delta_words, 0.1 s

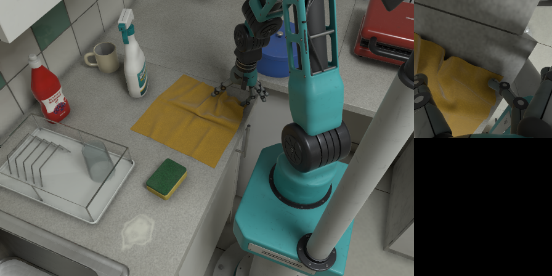R 101 817 810, -8 100 0, 100 8 -6, 106, tips 0 -77 114, 19 85 109, 0 76 116, -19 12 123. Camera 833, 0 78 62, 100 0 0

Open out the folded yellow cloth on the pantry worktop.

R right 8 down 1 near 1 tipaway 0t500499500i500501498m500500500r500502500
